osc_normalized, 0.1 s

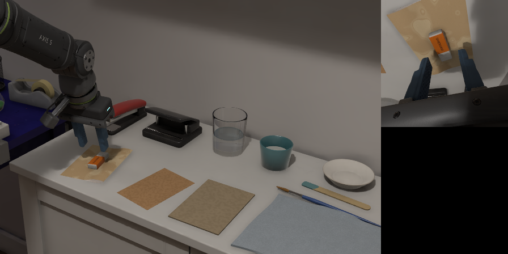R 698 138 56, 27 5 -96, -19 98 0, 42. Camera -152 -638 666, 76 47 -45, 54 -84 3

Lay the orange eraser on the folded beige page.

[-0.061, 0.002, 0.110, 0.000, 0.000, 0.000, 0.15]
